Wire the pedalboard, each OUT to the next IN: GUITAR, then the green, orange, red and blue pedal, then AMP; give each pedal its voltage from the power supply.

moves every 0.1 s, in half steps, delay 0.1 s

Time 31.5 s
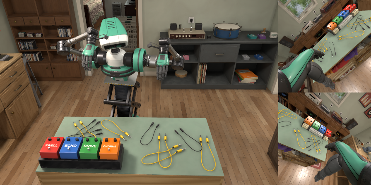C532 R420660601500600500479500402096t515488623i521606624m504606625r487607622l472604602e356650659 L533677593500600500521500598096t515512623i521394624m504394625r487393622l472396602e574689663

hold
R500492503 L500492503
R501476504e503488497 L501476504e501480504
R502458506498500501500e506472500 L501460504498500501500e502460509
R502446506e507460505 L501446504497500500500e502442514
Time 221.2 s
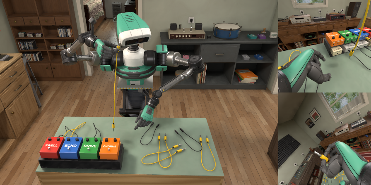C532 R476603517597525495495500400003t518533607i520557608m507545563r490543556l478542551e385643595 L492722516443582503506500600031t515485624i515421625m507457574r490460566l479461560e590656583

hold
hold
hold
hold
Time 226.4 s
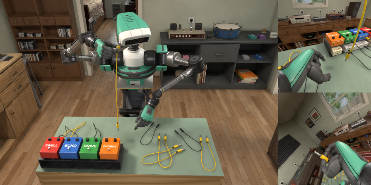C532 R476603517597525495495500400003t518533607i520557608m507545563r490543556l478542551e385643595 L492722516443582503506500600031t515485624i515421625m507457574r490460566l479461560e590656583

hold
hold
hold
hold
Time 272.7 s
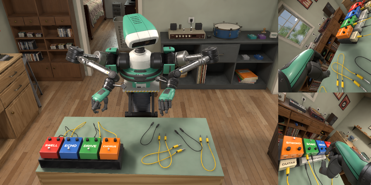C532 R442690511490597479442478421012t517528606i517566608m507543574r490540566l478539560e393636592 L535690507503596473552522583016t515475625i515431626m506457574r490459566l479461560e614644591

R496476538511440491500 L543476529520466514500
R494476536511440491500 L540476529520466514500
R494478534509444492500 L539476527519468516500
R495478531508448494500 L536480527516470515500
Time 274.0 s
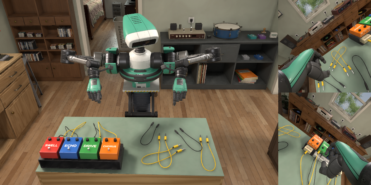C532 R441683523509599491505491401012t517528606i517566608m507543574r490540566l478539560e377649613 L548683519490599492513509599016t515475625i515431626m506457574r490459566l479461560e621648602

R500498503 L503498500
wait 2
R500500500
hold
Li500499500
Lt500507501i500492501
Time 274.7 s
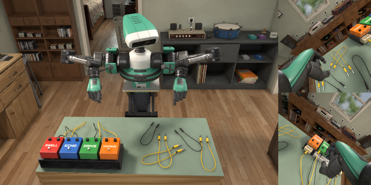C532 R441683523509599491504491401012t517528606i517566608m507543574r490540566l478539560e377649613 L548683519490599492513509599016t515475625i515431626m506457574r490459566l479461560e621648602

Lt499519502i499479502
Lt500530500i500472500
Lt500529497i500474496
hold
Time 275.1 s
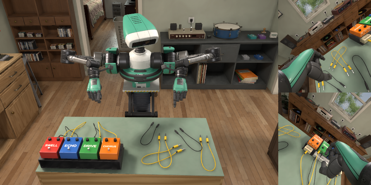C532 R441683523509599491504491401012t517528606i517566608m507543574r490540566l478539560e377649613 L548683519490599492513509599053t515499626i515405627m506457574r490459566l479461560e621648602

hold
hold
hold
hold
hold
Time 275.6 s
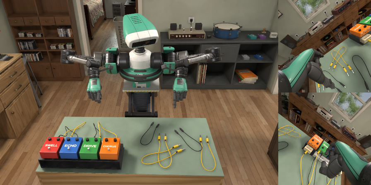C532 R441683523509599491505491401012t517528606i517566608m507543574r490540566l478539560e377649613 L548683519490599492513509599069t515512623i515399625m506457574r490459566l479461560e621648602

Rt500498504i499503505
Rt501488513i498514514
Rt502474517i498529516
Rt498467512i499531509
Rt498474504i500519502
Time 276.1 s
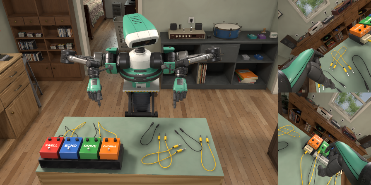C532 R441683523509599491504491401052t518502625i515596625m507543574r490540566l478539560e377649613 L548683519490599492513509599069t515512623i515399625m506457574r490459566l479461560e621648602

Rt497487499i500509498
Rt499494498
hold
hold
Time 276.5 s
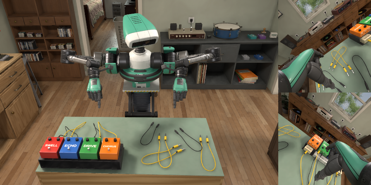C532 R441683523509599491504491401069t515489623i515601625m507543574r490540566l478539560e377649613 L548683519490599492513509599069t515512623i515399625m506457574r490459566l479461560e621648602

hold
hold
L498506504500510500500t500499500i500497499
L494512508500524500500t500495501i501500500
L489518512502536499500t500491502i500504501m500500499r500500499l500500499
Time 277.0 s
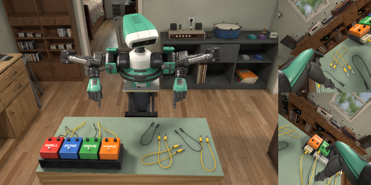C532 R441683523509599491504491401070t515487623i515601625m507543574r490540566l478539560e377649613 L548683519490599493516509598069t515511623i515399625m506457574r490459566l479461560e621649602

L488522513502544499500t500494501i500501500m500500501r500501500l501500500
L486528517503550500500t501495500i500501499
L484530519503556500500t500496500i500501499m500500501e503512500
L483532517502558499500t500496500i500503499e500502497
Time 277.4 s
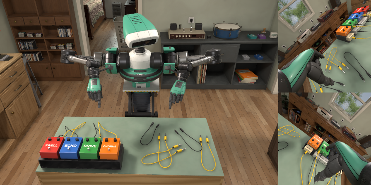C532 R441683523509599491504491401070t515487623i515601625m507543574r490540566l478539560e377649613 L545689522489599498550507586056t515502624i515406627m506457575r490460566l479461559e623653603

L483534517502558499500i500494499m500500499r500499500
L480534520502558499500t500492501i500500499m500500498r500499498l500500499
L479534518502558499500t500497500i500498499m500499500r500499500l499500500
L479532518502558499500t500495496i500506499m500500501
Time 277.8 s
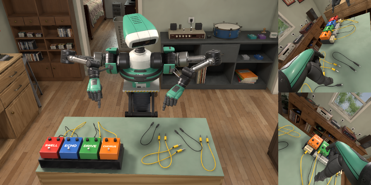C532 R441683523509599491504491401070t515487623i515601625m507543574r490540566l478539560e377649613 L542695526491600503578505562053t515498625i515404627m506457574r490460566l479461559e622653601

L478532521502558499500t500493489m500500501r500500501l500500501
L478532521500558497500t501490483i500502497
L479532518500558497500t501491486i500505490e475496458
L479532518500558497500t501493492i501511482e471498454
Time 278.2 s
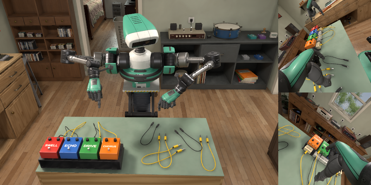C532 R441683523509599491504491401070t515487623i515601625m507543574r490540566l478539560e377649613 L537703530495600507597503524039t516488614i515411626m506456575r490459566l479461560e618654593

L477534519500558497500t500495497i501510484e468502453
L477540522500558497500t500495499i501509492e467502455
L477556525500558497500t500495500i501510499e465510453
L477576525499552498500t501494500i501506500e467522458
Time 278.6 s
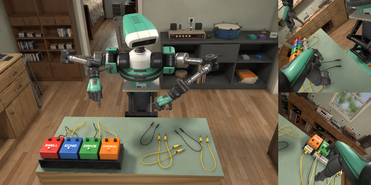C532 R441683523509599491504491401070t515487623i515601625m507543574r490540566l478539560e377649613 L532712535501600508597501476023t516479606i516426608m506456575r490459566l479461560e610655581

L478598524499542498500t500499500i500502499m500500499r500500499l500500499e469532461
L483596520500528500500t500503500i500502500m500500499r500501500e473530468
L488584513500514500500t500499500i500505500m501500500
L492564509m500500501
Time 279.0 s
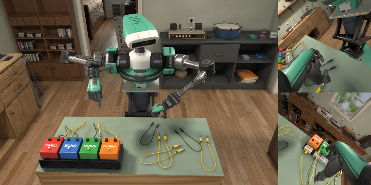C532 R441683523509599491504491401070t515487623i515601625m507543574r490540566l478539560e377650613 L528729539504600508587501452018t517477606i517431608m506456574r490460566l478461559e605660574

L495548507t500496500l500500501
L497524503t501496500r500499500
Lt500498499i500503499m500500499r500499499l501500500
L500500500500502500500t501500500i500501500m500500499r500499500
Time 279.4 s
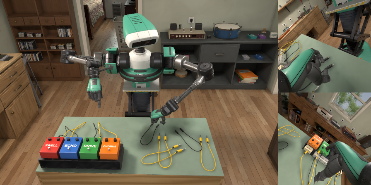C532 R441683523509599491504491401070t515487623i515601625m507543574r490540566l478539560e377649613 L526740541504600508587500450012t517473606i517435608m506457575r490460566l478461560e603664572

Lt500500499i500501500
L501498502500500500500t500499500i500499500m500500501
Li500499500
Lt500499501
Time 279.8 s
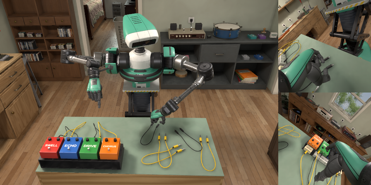C532 R441683523509599491504491401070t515487623i515601625m507543574r490540566l478539560e377649613 L526740541504600508586500449011t517472606i518436608m506457574r490459566l479461559e603664572

hold
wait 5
L497514500
L497528500
L499538498e491510492
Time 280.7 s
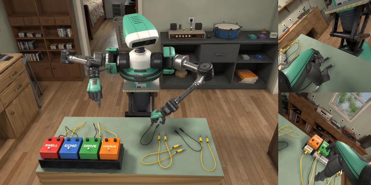C532 R441683523509599491504491401070t515487623i515601625m507543574r490540566l478539560e377649613 L526742541504600508586500449010t517471607i518435608m506457575r490459566l479461559e602665572

L500540497
L500534500
L500524503
L498512501
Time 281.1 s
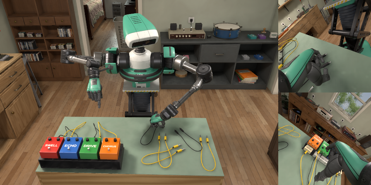C532 R441683523509599491504491401070t515487623i515601625m507543574r490540566l478539560e377649613 L526749540504600508586500450010t517471607i518435608m506457575r490459566l479461559e601668571

hold
Lt500495500i500504500
hold
Li500504501
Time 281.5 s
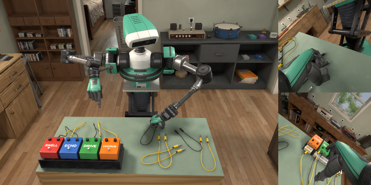C532 R441683524509599491505491401070t515487623i515601625m507543574r490540566l478539560e377649613 L526749540504600507586500450007t518469606i518437607m506457575r490459566l479461559e601668571

L501506502i500504501
Li500504501
Lt500498501i501504501
Lt500497501i500504501
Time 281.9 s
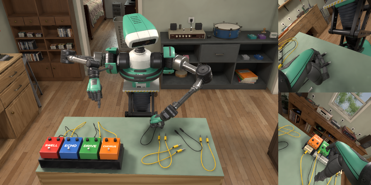C532 R441683524509599491504491401070t515487623i515602625m507543574r490540566l478539560e377649613 L526749541504600508586500450002t518466606i518441607m506457575r490459566l479461559e601668570

Lt500500501i500500501
Lt500499499i500502499m500500499r500500499
Lt501496497i501505497m500500497r500500497l500500498
Lt501494497i501507497
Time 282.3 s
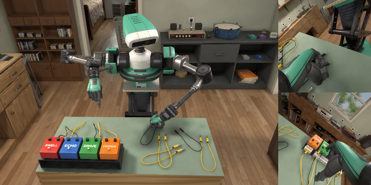C532 R441683524509599491504491401070t515487623i515602625m507543574r490540566l478539560e377649613 L526749540504600508586501450001t517465606i518442607m506457574r490459566l479461559e601668571

Lm500500497r500500497l501500497
Lt501494498m500500497r500500497
Li501506498m500500497l501499497
Lm500500497r499500497
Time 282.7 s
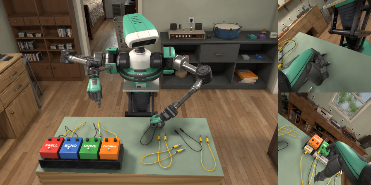C532 R441683524509599491504491401070t515487623i515602625m507543574r490540566l478539560e377649613 L526750540504600508586501450000t518464605i519444606m506457570r491459562l480461556e601668571

hold
Lm500500497r500499497l500500498
hold
Lm500500497r500499498l500500498
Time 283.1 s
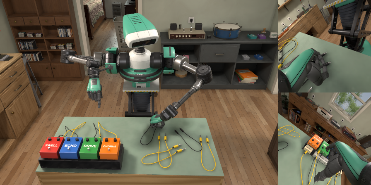C532 R441683524509599491504491401070t515487623i515602625m507543574r490540566l478539560e377649613 L526750540504600508586501450000t518464605i519444607m507456566r490459558l479460553e601668571

hold
hold
Lm500499499r500499499l500499499
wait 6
Ri501504499 L503484500
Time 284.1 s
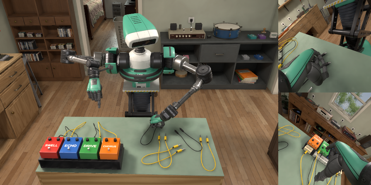C532 R441683524509599491504491401070t515487623i515602625m507543574r490540566l478539560e377649613 L526750540504600508586501450000t518464605i519444607m507456563r490458556l479459551e601668571

L503462500500498497500
Ri500503499 L499432498505490496500t501493497i501507497m500499499r499499499l500499500e511468509
L496414498512480495500e508458509
L493404495519464492500
